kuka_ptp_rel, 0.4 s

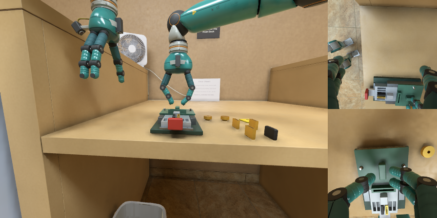R joints 126 64 -91 82 -73 87 -21, 590 -211 931, 0 0 -100, -43 -90 0, 23, tips 0 -21 146, 12 20 147, -12 19 147. L joints 149 34 -112 67 -47 81 27, 561 -4 1001, 0 0 -100, 90 -43 0, 126, tips 0 75 145, 12 -74 147, -12 -74 147. Torso joints 380. Head -18 8. Camera 183 -29 963, 94 -31 -14, -31 -95 0

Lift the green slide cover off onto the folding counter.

R: PTP_REL {A1 -0.56, A2 -0.18, A3 -0.07, A4 0.11, A5 -0.32, A6 -0.59, A7 0.13}
R: GRIP(22.5)
